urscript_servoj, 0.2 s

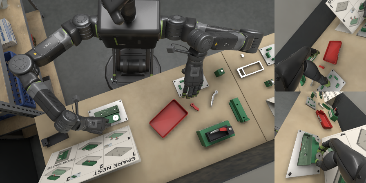R joints 112 46 -99 93 125 -63 -48, 511 -138 56, -1 0 -100, 6 100 0, 21, tips 15 28 124, 23 65 126, 6 64 125, -10 43 56, -22 42 51. L joints 129 72 -69 137 98 -101 67, 341 254 203, 0 0 -100, -100 -2 0, 96, tips 15 12 123, 21 -106 124, 4 -106 125, -13 -107 122, -28 -104 102. Torso joints 181. Base. Camera 574 45 1009, -23 0 -97, -1 100 0
servoj([1.9544, 0.8077, -1.7307, 1.6153, 2.1881, -1.0913, -0.8319]) # right
rq_move(199) # right
set_thumb([0.015, 0.028, 0.124]) # right
set_index([0.023, 0.065, 0.126]) # right
set_middle([0.006, 0.064, 0.125]) # right
set_ring([-0.010, 0.043, 0.056]) # right
set_little([-0.022, 0.042, 0.051]) # right
servoj([2.2541, 1.2541, -1.2118, 2.3952, 1.7122, -1.7697, 1.1615]) # left
rq_move(0) # left
set_thumb([0.015, 0.012, 0.123]) # left
set_index([0.021, -0.106, 0.124]) # left
set_middle([0.004, -0.106, 0.125]) # left
set_ring([-0.013, -0.107, 0.122]) # left
set_little([-0.028, -0.104, 0.102]) # left
set_torso([0.181])
set_base([0.000, 0.000, 0.0000])

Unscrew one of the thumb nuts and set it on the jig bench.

servoj([1.9215, 0.7106, -1.6867, 1.4533, 2.2988, -1.3251, -1.1933]) # right
rq_move(237) # right
set_thumb([0.016, 0.044, 0.120]) # right
set_index([0.022, 0.056, 0.123]) # right
set_middle([0.006, 0.057, 0.122]) # right
set_little([-0.021, 0.041, 0.051]) # right
servoj([2.2645, 1.2501, -1.2048, 2.3907, 1.7221, -1.7779, 1.1622]) # left
set_torso([0.178])
set_base([0.000, 0.000, -0.0002])
